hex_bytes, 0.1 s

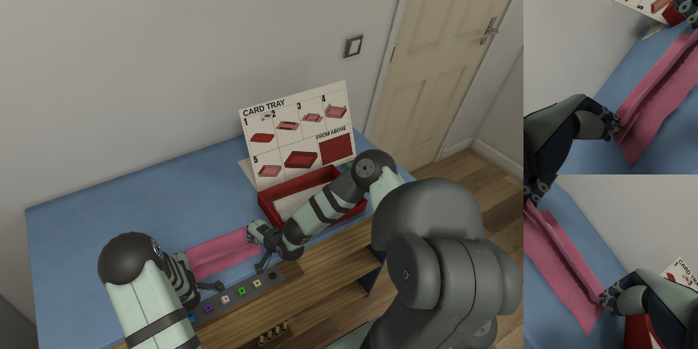R -27 876 596, -20 94 26, -56 -33 76, 0, tips 13 38 104, 20 42 106, 4 42 105, -11 38 102. L -215 876 498, -12 94 30, 35 33 -88, 0, tips 12 -39 104, 20 -43 106, 3 -40 105, -11 -38 102. Base. Camera 911, 0 71 71, 100 0 0

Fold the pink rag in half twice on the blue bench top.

80C7E181B800800800FFF800800800800800800800800800800800800804820819800800800FFF800800800800800800800800800800800800800800800
